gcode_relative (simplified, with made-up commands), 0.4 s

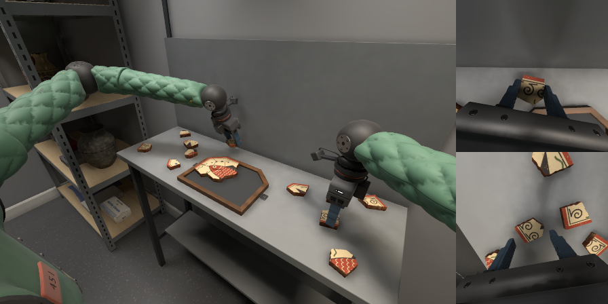R 670 -334 861, 0 0 -100, 100 -4 0, 70. L 803 98 881, 40 -9 -91, -21 -98 0, 47. Base. Camera 187 -370 1286, 67 54 -51, 62 -79 -2

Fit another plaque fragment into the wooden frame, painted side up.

T2 G91 G1 X-43.1 Y-4.0 Z2.3 A0.3 B0.1 C39.4 S37.1
